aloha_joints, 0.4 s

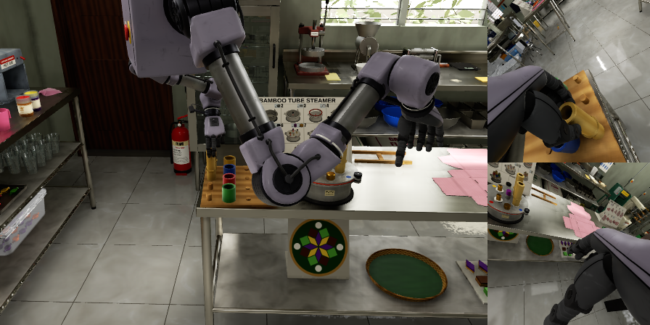R joints 11 30 122 48 -92 -12, 481 -310 413, 0 0 -100, 82 57 0, 96, tips 15 -12 123, 26 105 124, 5 106 125, -16 106 122, -40 102 103. L joints -20 47 86 85 -79 -114, 211 463 130, 0 0 -100, 18 98 0, 28, tips 15 -27 124, 23 -70 125, 5 -70 125, -12 -41 59, -27 -37 54. Torso joints 706. Base. Camera -158 -1032 806, 29 86 -43, 95 -32 0
[-0.355, 0.822, 1.500, 1.479, -1.386, -1.994, 0.29, 0.015, -0.027, 0.124, 0.023, -0.070, 0.125, 0.005, -0.070, 0.125, -0.012, -0.041, 0.059, -0.027, -0.037, 0.054, 0.200, 0.528, 2.132, 0.837, -1.608, -0.202, 1.00, 0.015, -0.012, 0.123, 0.026, 0.105, 0.124, 0.005, 0.106, 0.125, -0.016, 0.106, 0.122, -0.040, 0.102, 0.103, 0.706, 0.000, 0.000, 0.000]

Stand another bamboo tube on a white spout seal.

[-0.433, 0.935, 1.620, 1.577, -1.330, -1.920, 0.14, 0.017, -0.037, 0.121, 0.023, -0.064, 0.124, 0.005, -0.064, 0.123, -0.011, -0.041, 0.056, -0.027, -0.039, 0.051, 0.200, 0.528, 2.132, 0.836, -1.608, -0.202, 1.00, 0.015, -0.012, 0.123, 0.026, 0.105, 0.124, 0.005, 0.106, 0.125, -0.016, 0.106, 0.122, -0.040, 0.102, 0.103, 0.706, 0.000, 0.000, 0.000]
